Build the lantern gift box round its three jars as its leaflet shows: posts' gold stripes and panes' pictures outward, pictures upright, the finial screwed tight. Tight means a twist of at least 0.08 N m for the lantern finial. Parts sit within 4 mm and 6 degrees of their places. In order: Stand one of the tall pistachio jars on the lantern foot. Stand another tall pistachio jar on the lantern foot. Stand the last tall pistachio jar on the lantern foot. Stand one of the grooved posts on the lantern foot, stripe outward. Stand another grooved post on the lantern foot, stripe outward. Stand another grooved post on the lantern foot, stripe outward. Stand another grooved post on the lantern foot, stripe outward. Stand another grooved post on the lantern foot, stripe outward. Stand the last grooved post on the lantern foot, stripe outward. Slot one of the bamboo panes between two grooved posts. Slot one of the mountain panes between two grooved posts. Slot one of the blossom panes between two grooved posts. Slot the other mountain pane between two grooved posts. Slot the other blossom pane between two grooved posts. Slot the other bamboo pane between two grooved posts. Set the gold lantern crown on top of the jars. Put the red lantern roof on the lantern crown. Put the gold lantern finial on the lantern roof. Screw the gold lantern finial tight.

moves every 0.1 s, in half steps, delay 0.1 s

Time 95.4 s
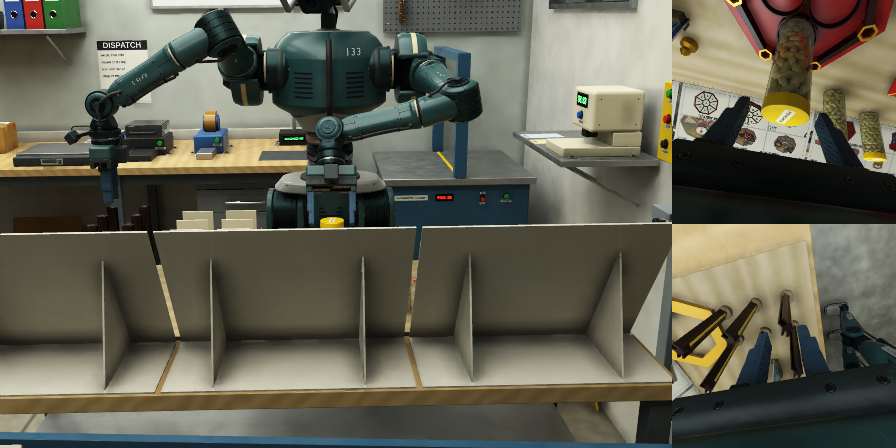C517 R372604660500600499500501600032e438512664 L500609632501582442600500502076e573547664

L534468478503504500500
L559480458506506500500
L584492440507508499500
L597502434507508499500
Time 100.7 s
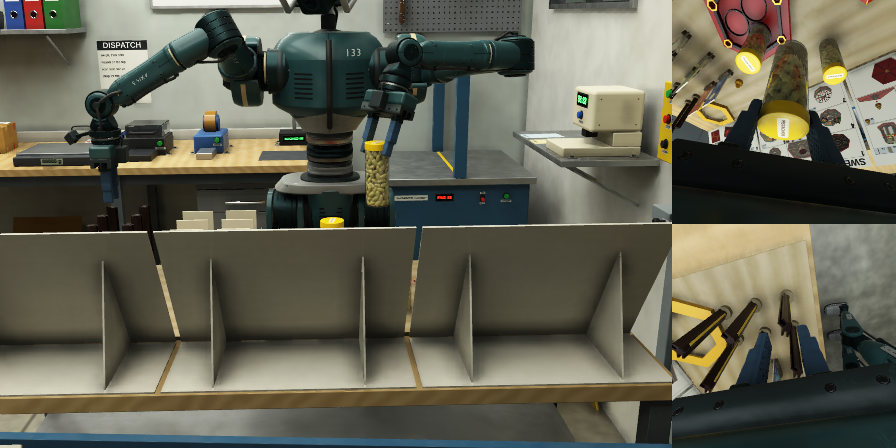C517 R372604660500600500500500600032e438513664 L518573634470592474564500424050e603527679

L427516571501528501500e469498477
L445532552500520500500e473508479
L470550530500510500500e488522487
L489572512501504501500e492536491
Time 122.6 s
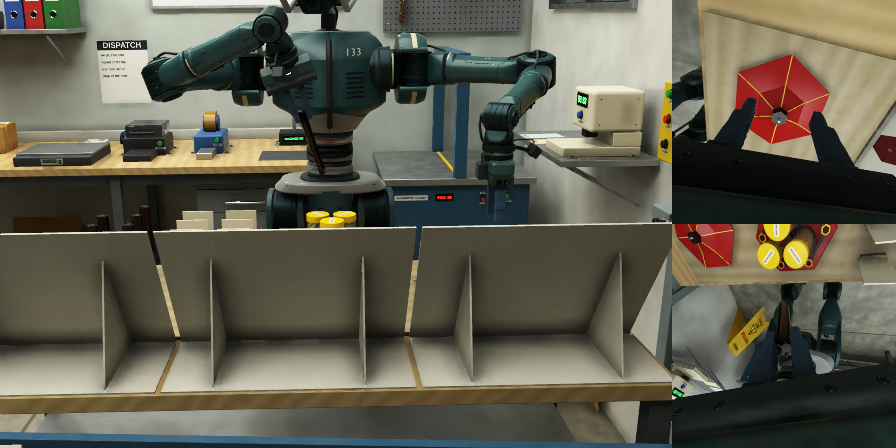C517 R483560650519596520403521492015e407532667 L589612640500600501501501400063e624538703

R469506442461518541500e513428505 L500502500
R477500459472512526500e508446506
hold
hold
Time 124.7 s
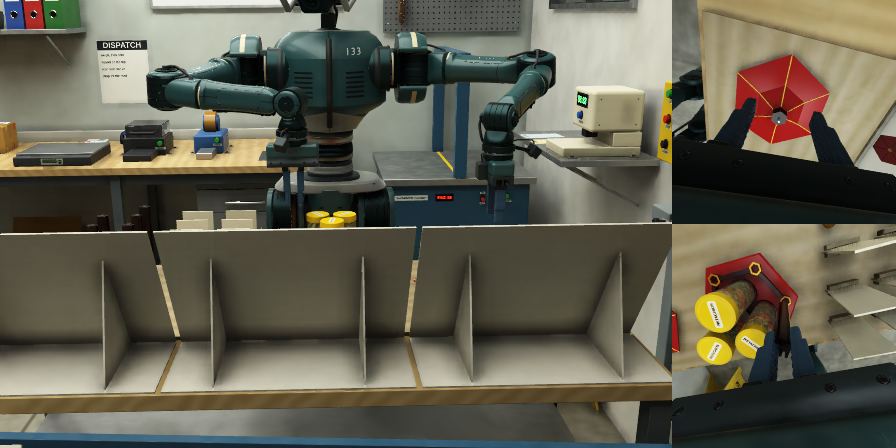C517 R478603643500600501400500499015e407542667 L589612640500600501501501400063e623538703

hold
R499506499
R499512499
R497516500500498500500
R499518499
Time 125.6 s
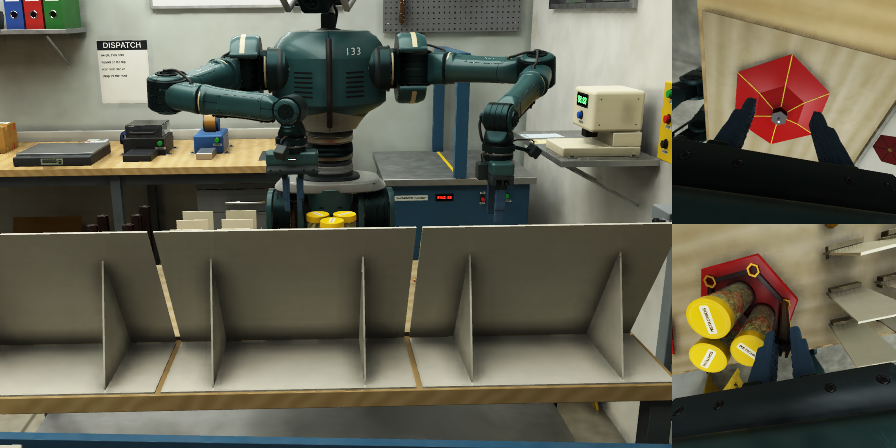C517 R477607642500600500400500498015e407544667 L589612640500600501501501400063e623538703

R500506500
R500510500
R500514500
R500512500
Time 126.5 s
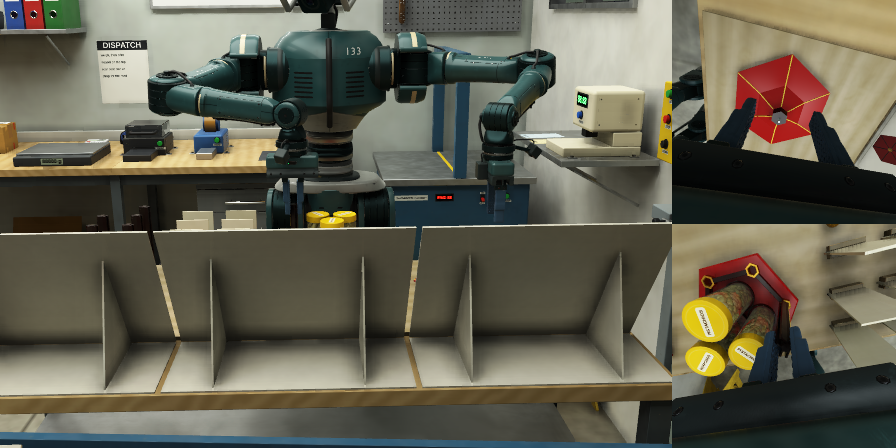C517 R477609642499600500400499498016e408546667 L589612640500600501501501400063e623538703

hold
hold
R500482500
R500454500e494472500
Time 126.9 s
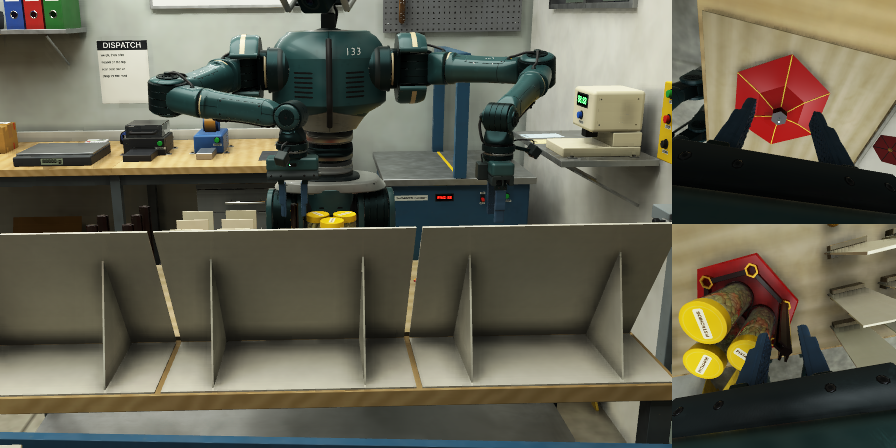C517 R477610642499600500400499498032e408546667 L589612640500600501501501400063e623538703

R496436498500498500500e494462500
R490438498500496500500
R469448493500486500500
R440462487500474500500
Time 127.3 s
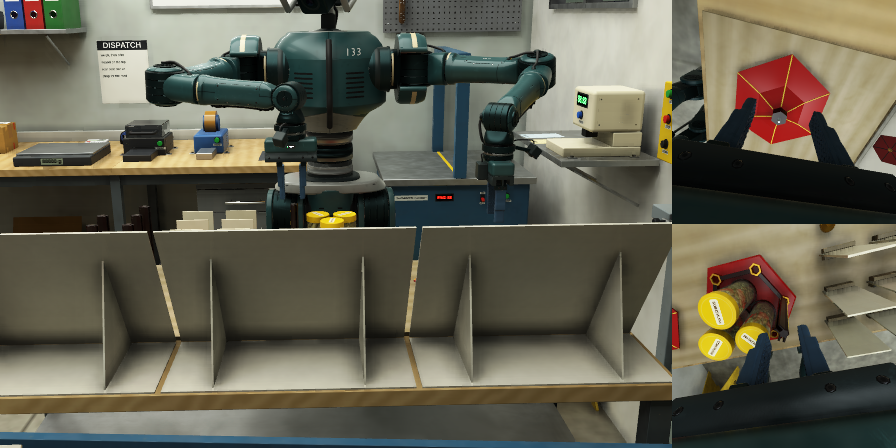C517 R476599642500600500400500496032e406539667 L589612640500600501501501400063e623538703

R412476483500462500500
R393490481500454500500
R386502479501450501500
R385510477501448501500
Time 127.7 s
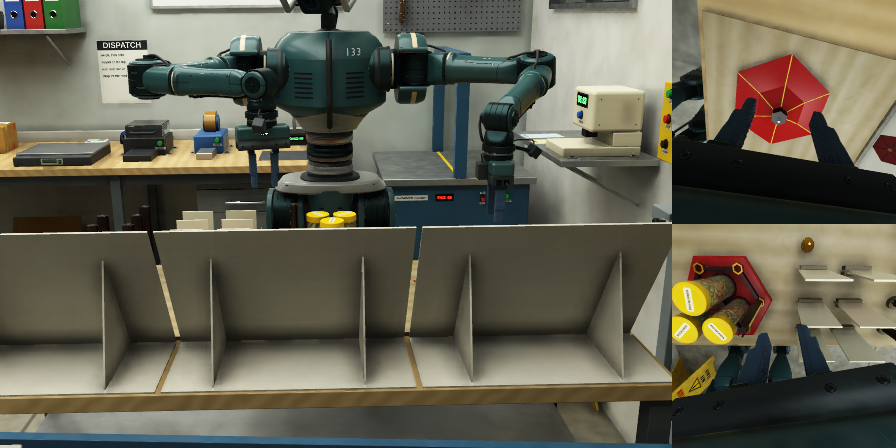C517 R456593638500600500406500466032e390537678 L589612640500600501501501400063e623538703

R382516477500448500500
R382518477500448500500
R382518477500448500500e456500550
R384518479500448500500e464498546
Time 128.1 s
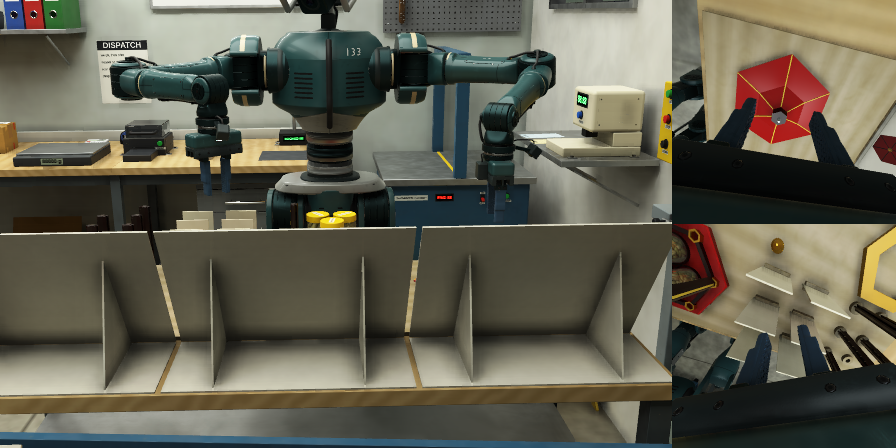C517 R431596634500600501426501433032e379539689 L589612640500600501501501400063e623538703

R385518477499448501500
R384518479500448503500
R384518479501448501500
R384518479500448500500
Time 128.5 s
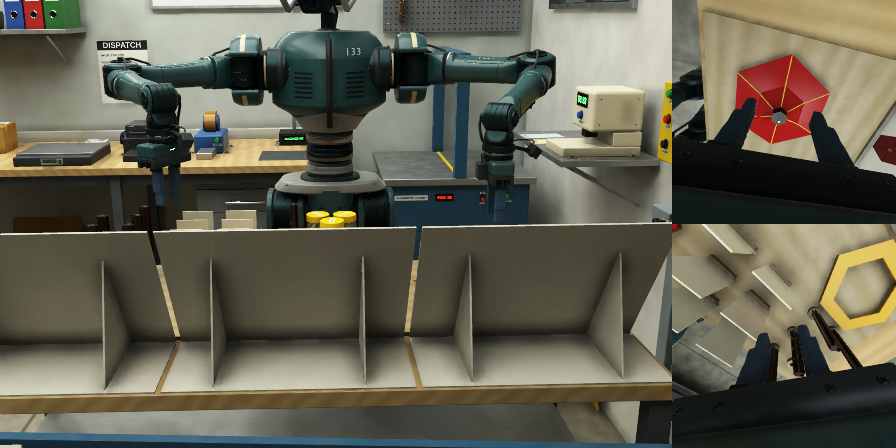C517 R405600629500600501456501410032e374540697 L589612640500600501501501400063e623538703

R385518477499448501500
R386516479499450501500
R400514479499456501500
R424512485499464501500
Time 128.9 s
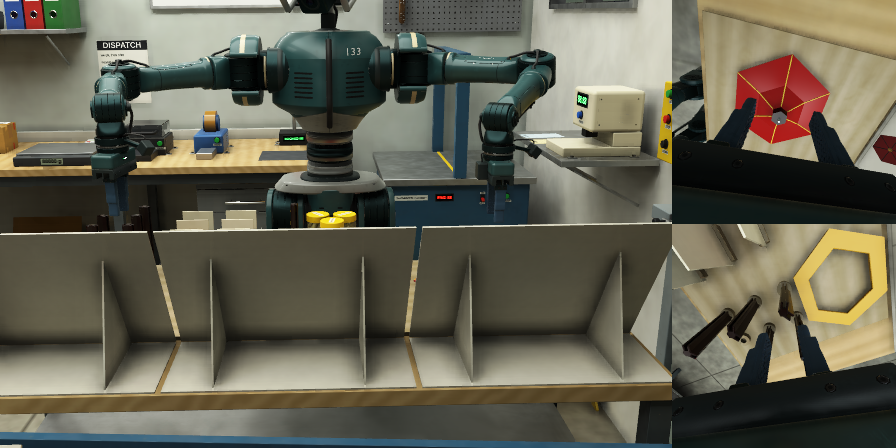C517 R380604625500600501492501400032e373541698 L589612640500600501501501400063e623538703

R454508491500476503500
hold
R499500499500498500500
hold
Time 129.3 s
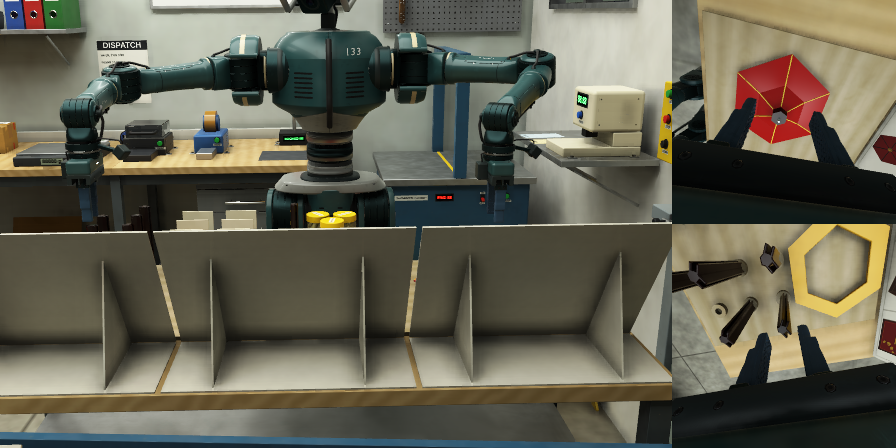C517 R372605623499600501506501400032e374542697 L589612640500600501501501400063e623538703

R500500500
R501510499500502500500
R504528499500506500500
R504540499
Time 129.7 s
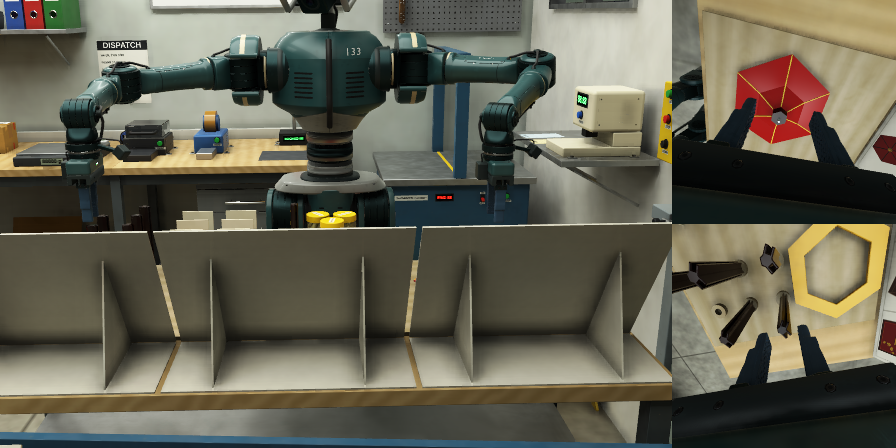C517 R372607623499600501505501400032e374543697 L589612640500600501501501400063e623538703

R501542499499502499500
R501532499
hold
R500502500
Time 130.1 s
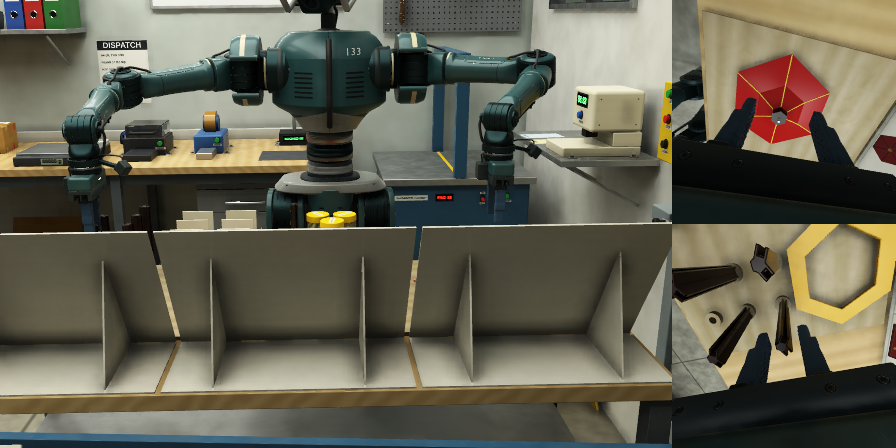C517 R373615623500600501503501400032e375545696 L589612640500600501501501400063e623538703

hold
hold
R500500500500500500468
hold
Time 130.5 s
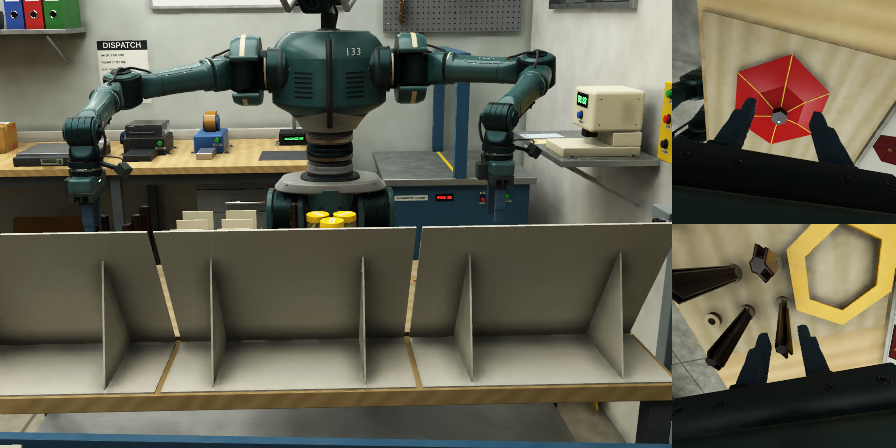C517 R373615623500600501503501400031e374545696 L589612640500600501501501400063e623538703

hold
hold
hold
hold
R500482500e499486499
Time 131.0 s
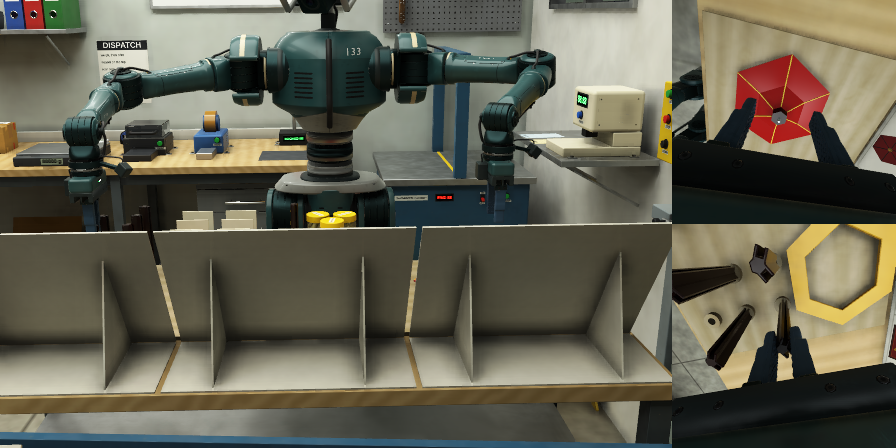C517 R373615623500600501503501400015e374545696 L589612640500600501501501400063e623538703

R500448500
R500412500
R500386500
R501376499501502501500
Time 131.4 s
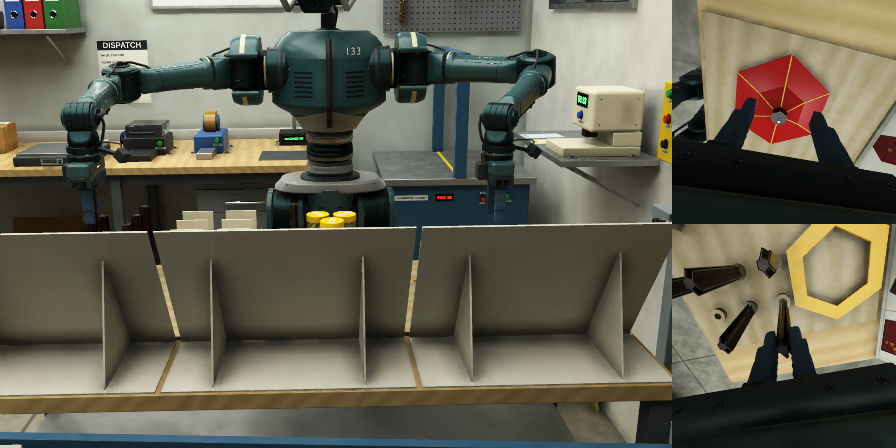C517 R373601623500600500503500400015e373539697 L589612640500600501501501400063e623538703

R507376499501504501500
R524388500500512500500
R548404500501526499500
R578424500501542499500
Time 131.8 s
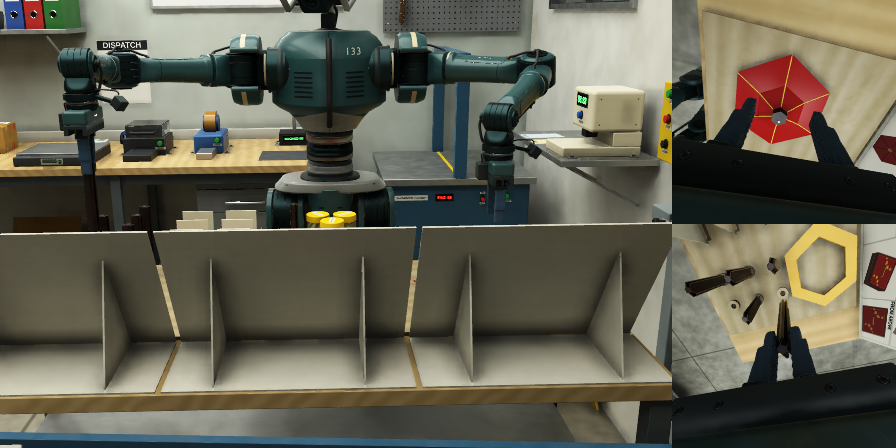C517 R375578623500600500498500400015e374533697 L589612640500600501501501400063e623538703

R603442501500556500500
R620462502500566500500e520476477
R627478503501572499500
R630490504500572497500
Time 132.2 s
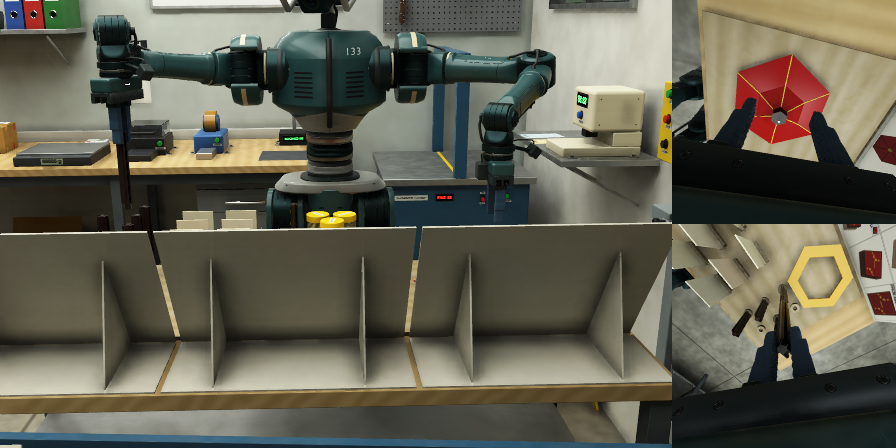C517 R399564623499600500454500411015e379527691 L589612640500600501501501400063e623538703

R630496504500572497500
R632500502501574499500
R630500501500574500500
R632502502500574500500
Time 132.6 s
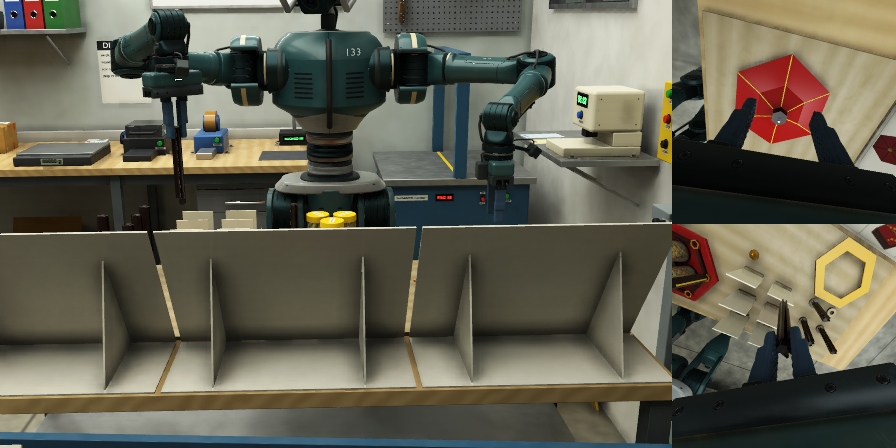C517 R427563623500600501415500447015e388525681 L589612640500600501501501400063e623538703

R630502504499574499500
R630500504499574499500
R630500504501572499500e580478454
R629500502501572499500
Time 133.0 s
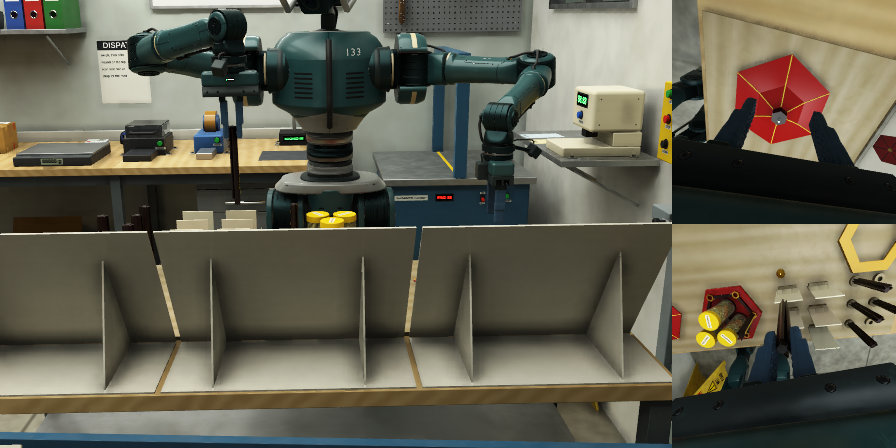C517 R452564623499600500400499493015e398523673 L589612640500600501501501400063e623538703

R629500502500574500500
R627504503500574500500
R627508503500572500500
R619516503500566500500
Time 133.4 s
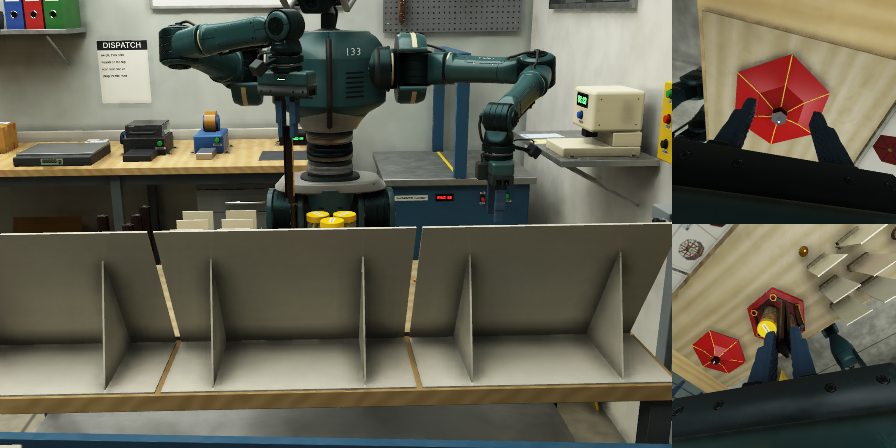C517 R483564624499600501414499551015e425519663 L589612640500600501501501400063e623538703

R614526504500564500500
R592538503500554500500
R566548502499538499500
R535564500499520499500
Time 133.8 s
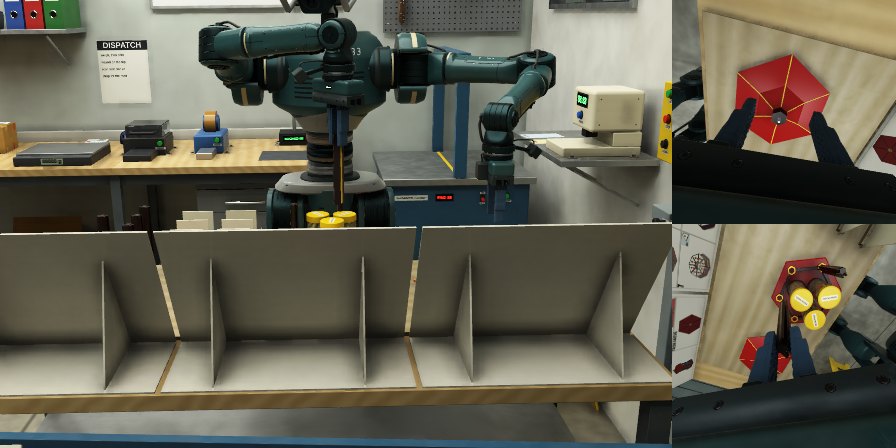C517 R506571624498600501443498582015e443522661 L589612640500600501501501400063e623538703

R513584499500508500500
R500596500500502500500
R499600501
R499592501
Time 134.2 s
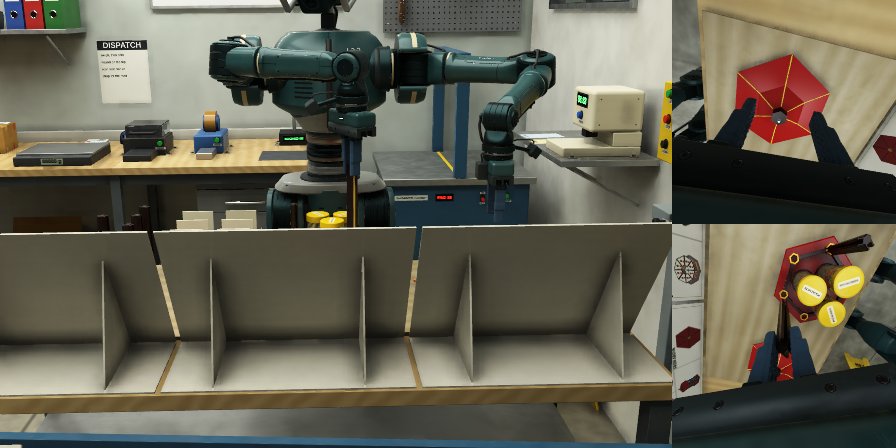C517 R509589624499600501448499586015e444531660 L589612640500600501501501400063e623538703

R500578500
R500552500
R500522500
hold
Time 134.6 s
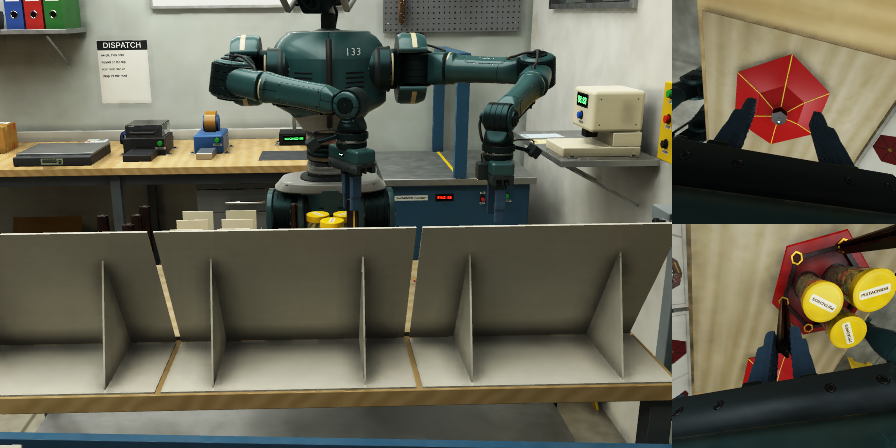C517 R509604625499600501448499586015e444538659 L589612640500600501501501400063e623538703

R500500500
hold
R500502500
R499508501
R498514504
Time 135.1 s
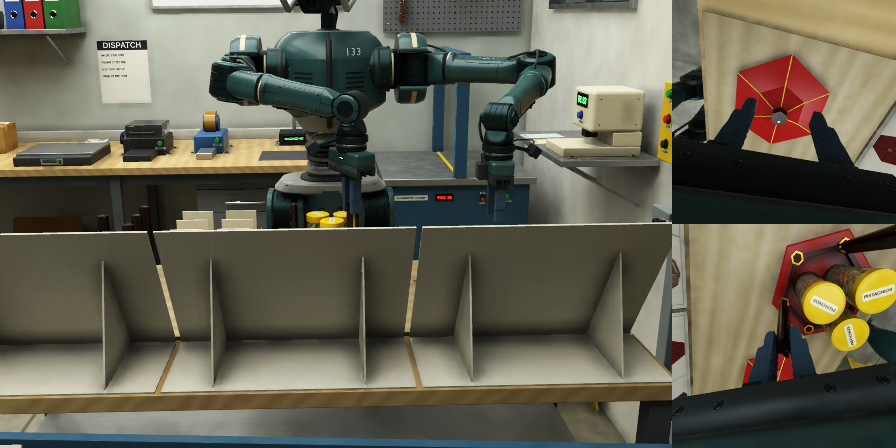C517 R509604625499600501448499586015e444538659 L589612640500600501501501400063e623538703

R499518501
R500514500
R500508500
hold
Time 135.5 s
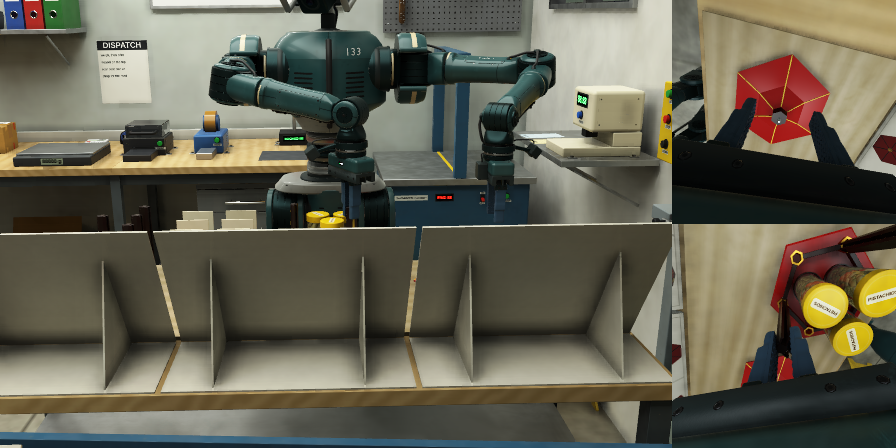C517 R508607625499600501448499585015e444539659 L589612640500600501501501400063e623538703

hold
hold
R500504500
R500510500
R500514500
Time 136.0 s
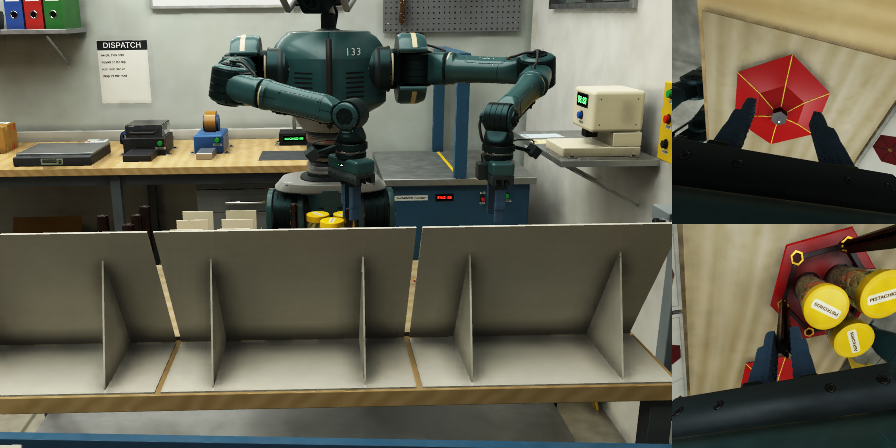C517 R508608625499600501448499585015e444540659 L589612640500600501501501400063e623538703

R500512500
R500508500
hold
hold
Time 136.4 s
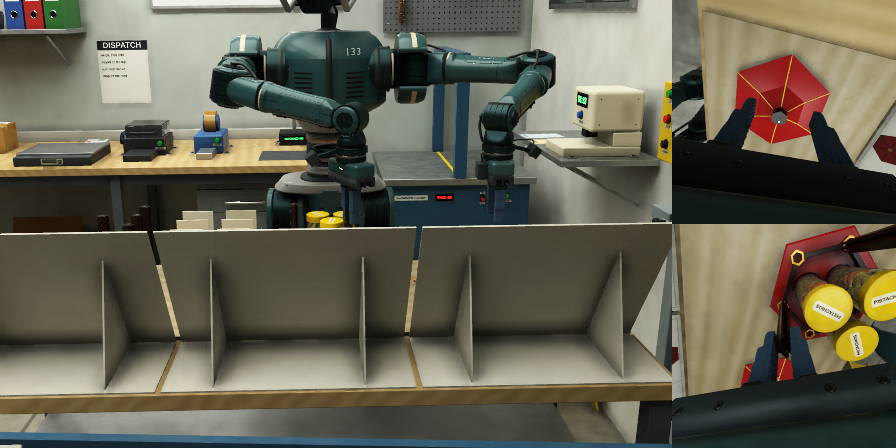C517 R508610625499600501448499585015e444541659 L589612640500600501501501400063e623538703

R500506500500500500517
hold
hold
R500500500
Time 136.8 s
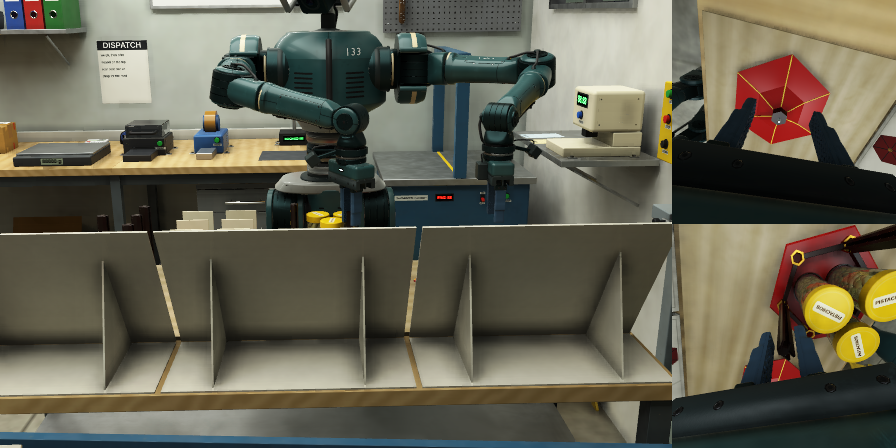C517 R508610625499600501448499585032e444541660 L589612640500600501501501400063e623538703

hold
hold
R500482500
R500452500
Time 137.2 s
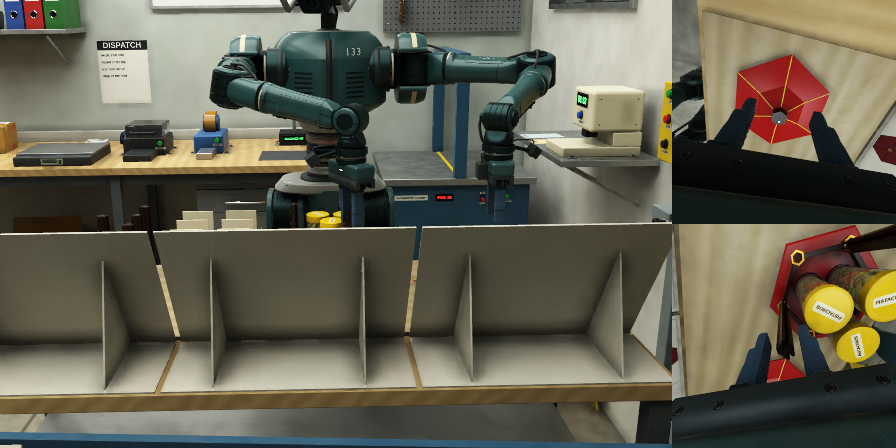C517 R508609625499600501448499585032e444540659 L589612640500600501501501400063e623538703

R494434500
R484436501500502500500
R458448498500506500500
R424462496501510499500
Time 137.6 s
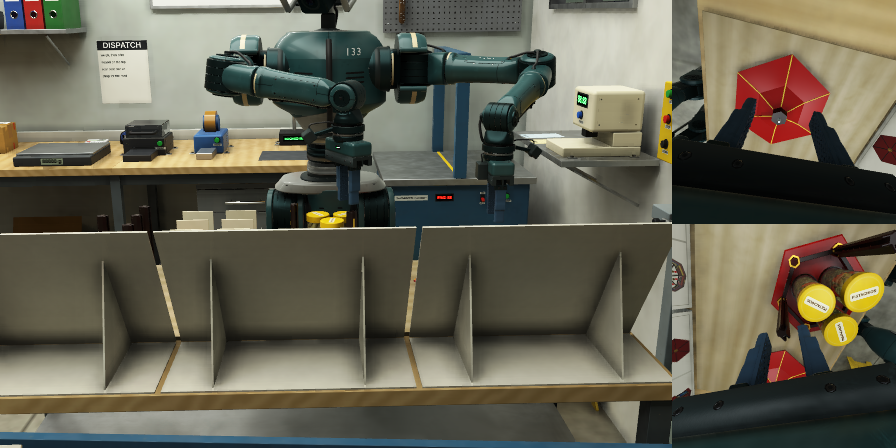C517 R504596625499600500450499586032e439533660 L589612640500600501501501400063e623538703

R397478496501514499500
R378494497500516500500
R374506498501516501500
R374512498501516501500
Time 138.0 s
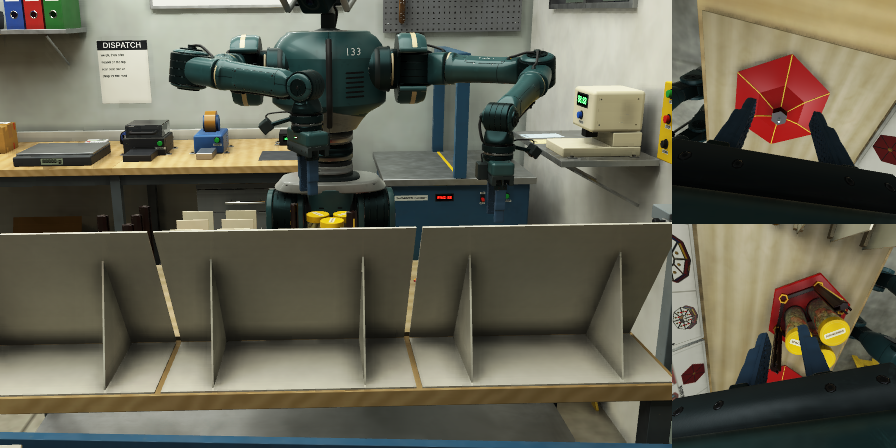C517 R479594625500600501460499592032e416531663 L589612640500600501501501400063e623538703

R373516497501516501500
R373518497500514500500
R373518497500514500500e417504548
R374518498501516501500e427500550
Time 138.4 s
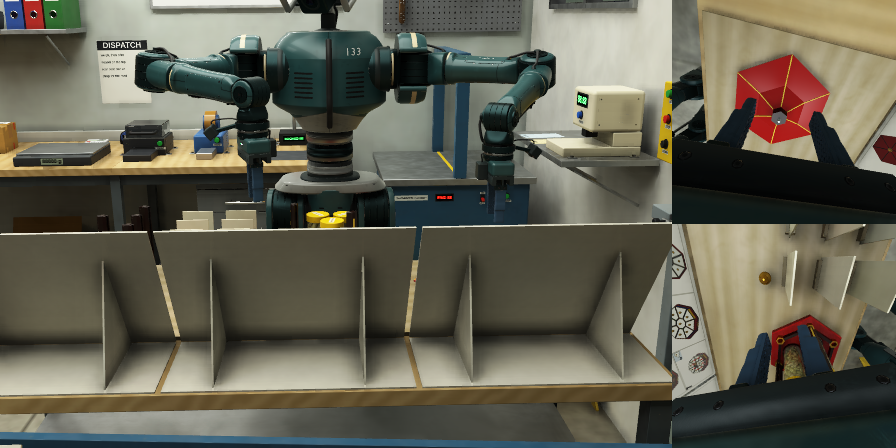C517 R452597624500600501470499596032e396533673 L589612640500600501501501400063e623538703

R374516498501516501500
R373518497500516500500
R374518495500516500500
R376518497501516501500
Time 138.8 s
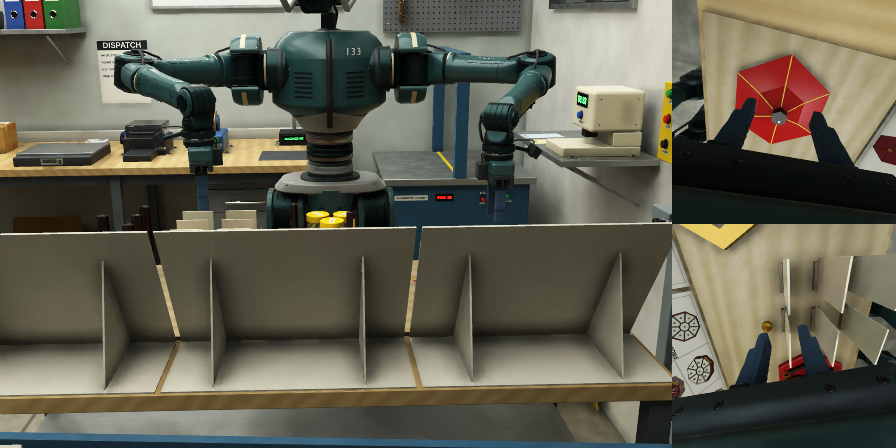C517 R425601624500600501482499598032e383535685 L589612640500600501501501400063e623538703

R374516498500516503500
R376516497499516501500
R387514497500514500500
R415512499500510500500
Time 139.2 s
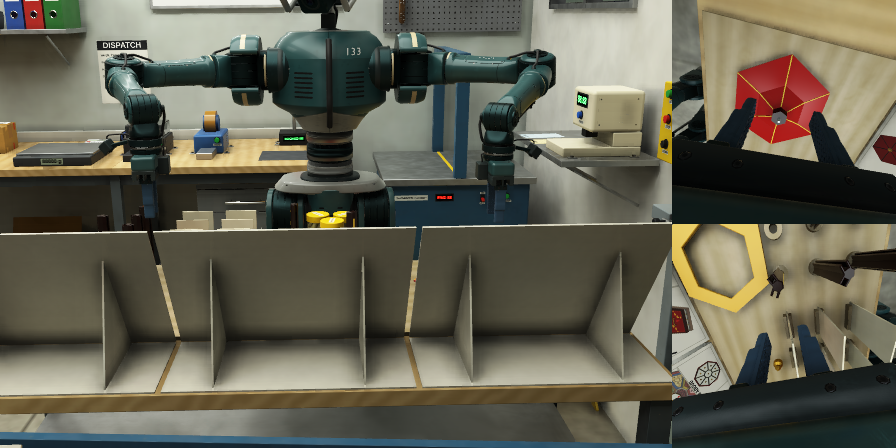C517 R398605624500600501494499600032e376537693 L589612640500600501501501400063e623538703

R448508499499506501500
R477504499
R494500500501502501500
hold
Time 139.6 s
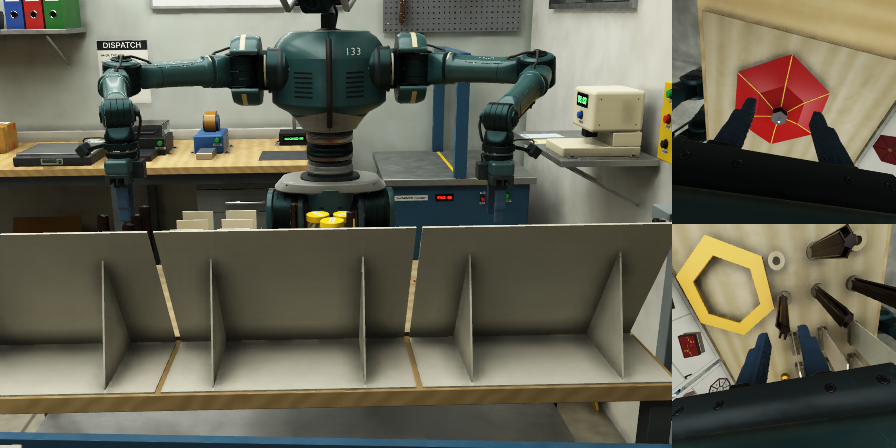C517 R391606624500600501497499600032e375538695 L589612640500600501501501400063e623538703

R501500499500500500500
R500510500
R500526500e502502496
R500538500500502503500e505506493
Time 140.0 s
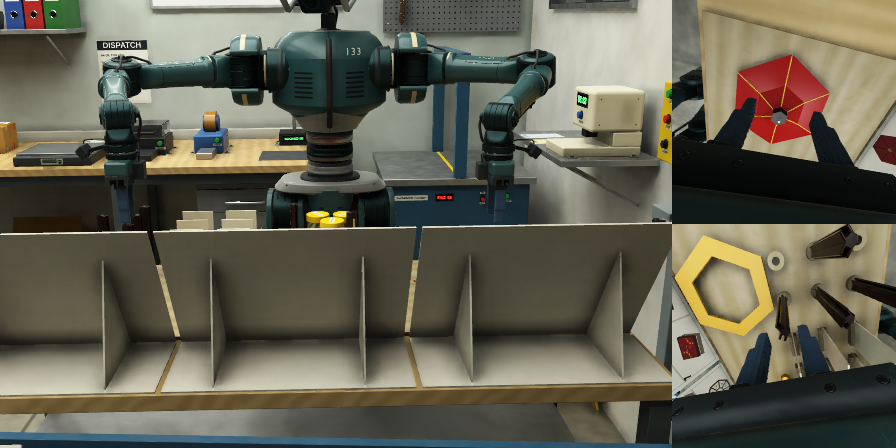C517 R391608624500600501497499600032e375538695 L589612640500600501501501400063e623538703

R501540499e505508493
R500530500500500500500
R500514500
hold
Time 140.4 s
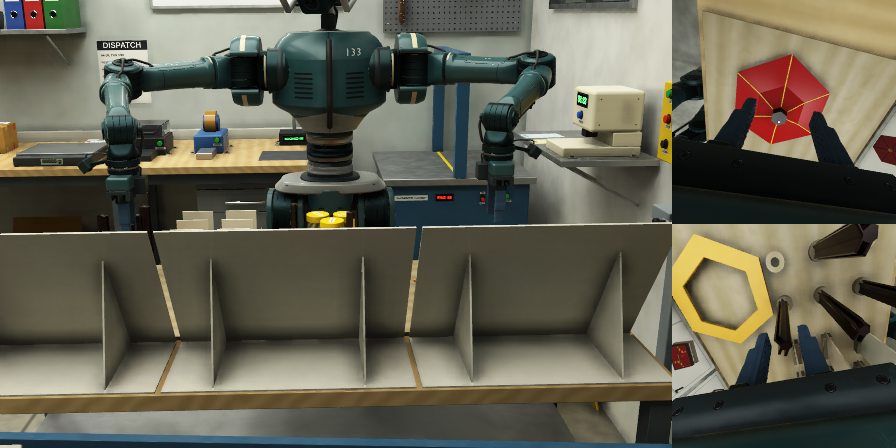C517 R391614624499600502497498600032e376539693 L589612640500600501501501400063e623538703

hold
hold
R500500500500500500468
hold
hold
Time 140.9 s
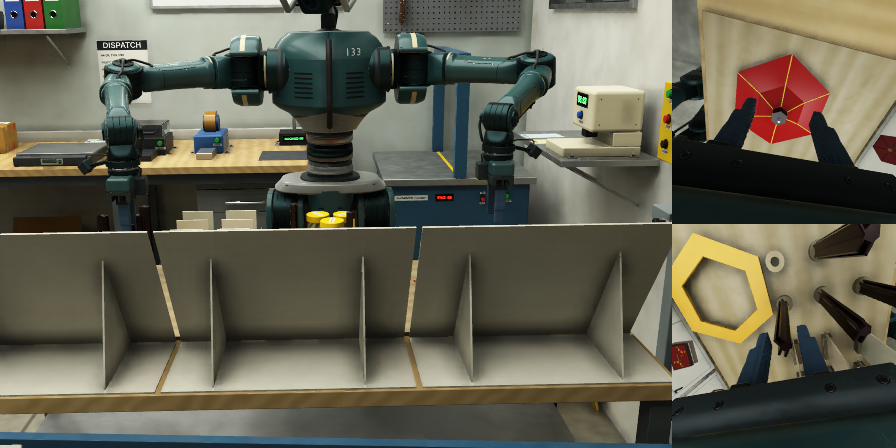C517 R391615624499600501497499600022e376540693 L589612640500600501501501400063e623538703

hold
hold
hold
R500482500
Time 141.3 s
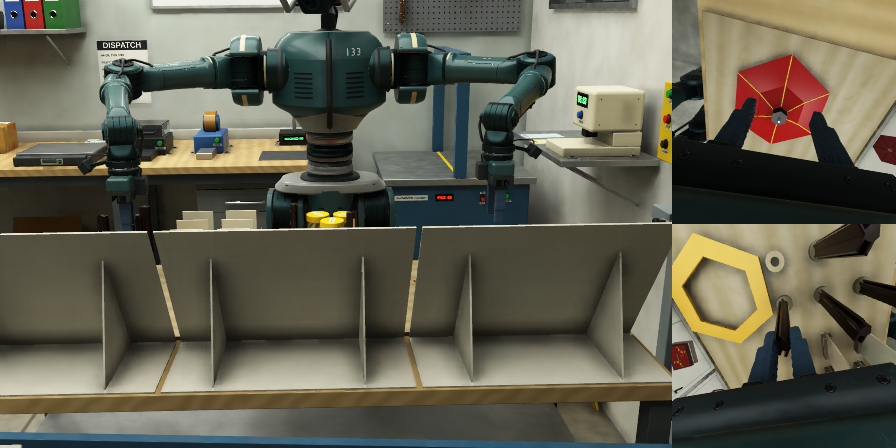C517 R391615624499600501497499600015e376540693 L589612640500600501501501400063e623538703

R500452500
R500420500
R500394500
R504382499500498500500
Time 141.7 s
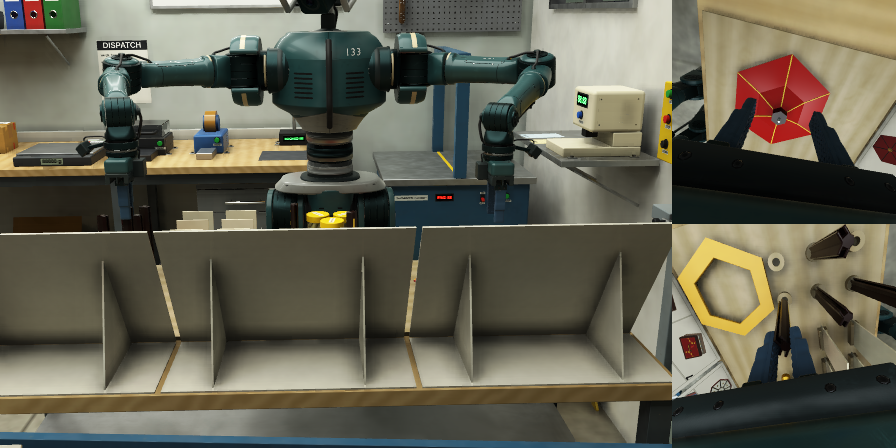C517 R391602624499600501497499600015e375537695 L589612640500600501501501400063e623538703

R510386499500492500500
R527398500500478500500
R551414500501462501500
R578436502501442501500e521468476
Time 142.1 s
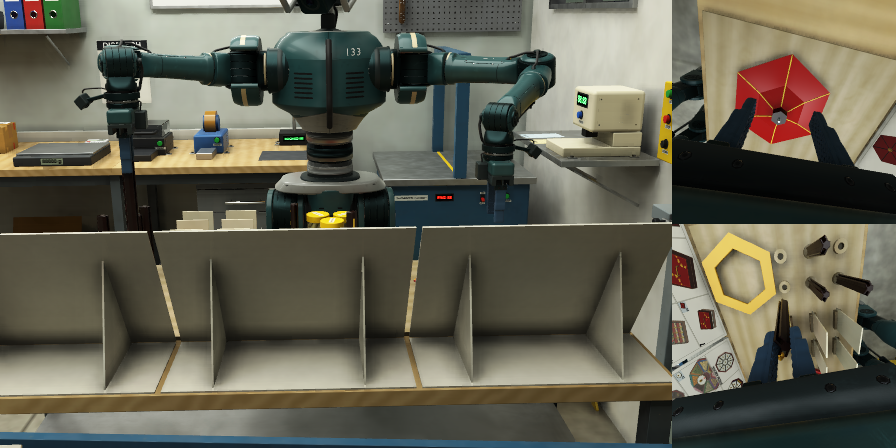C517 R397576623499600501481499598015e376528694 L589612640500600501501501400063e623538703

R602454502500422500500
R615472501500410500500
R622488503501406499500
R624500503501406499500
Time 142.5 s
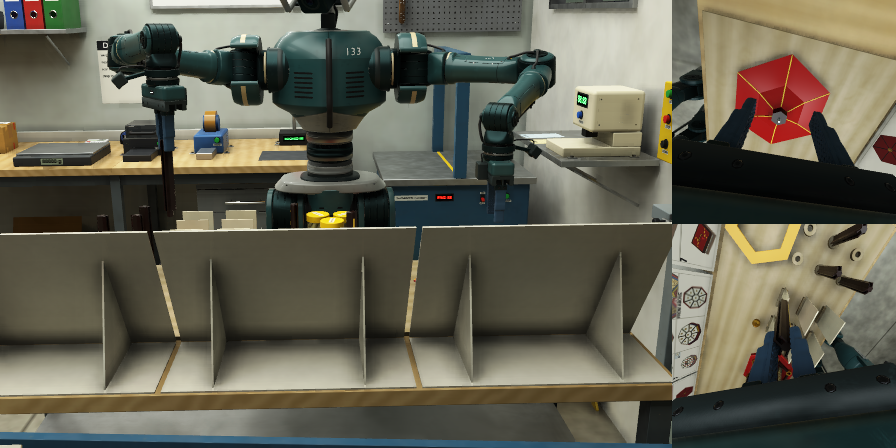C517 R418569624498600500433498574015e381524689 L589612640500600501501501400063e623538703

R623506502500406497500
R623506502500404497500
R624508503500402500500e563492451
R624512503500404500500
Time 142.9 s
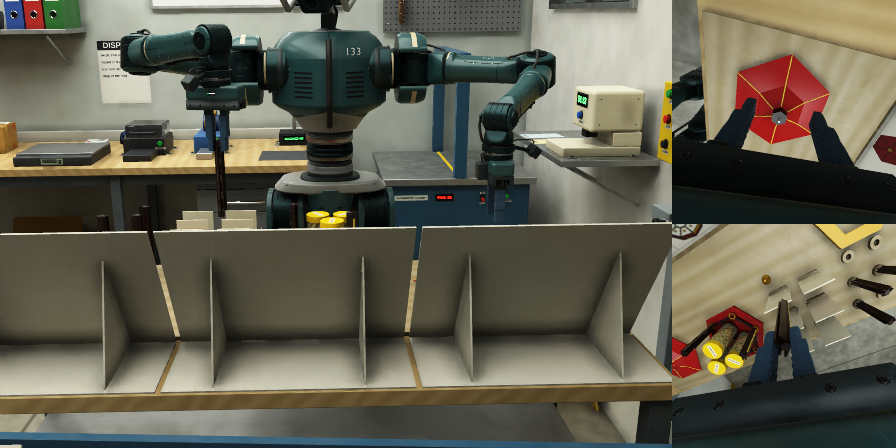C517 R448571624499600501400499502015e395523676 L589612640500600501501501400063e623538703

R622516503499408499500
R614524504500410497500
R607534502501414499500
R599550502500422500500
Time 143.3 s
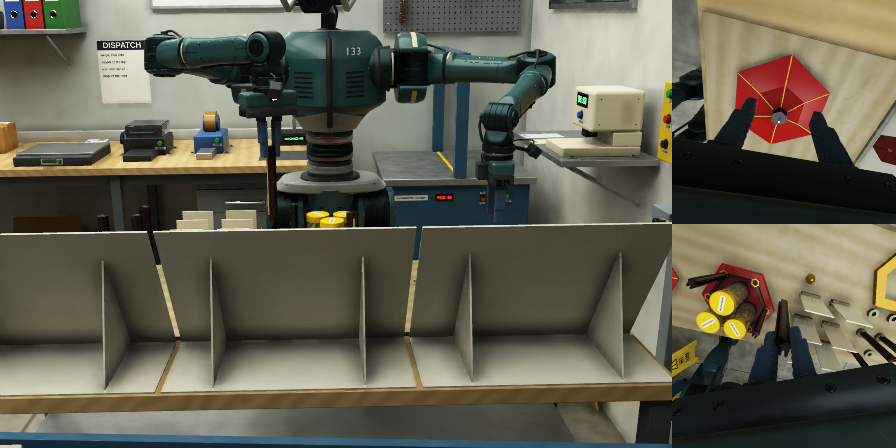C517 R473576624499600501421500438015e411525666 L589612640500600501501501400063e623538703

R583564503500434500500
R564580502499450499500
R538590500499470499500
R517586501500486500500
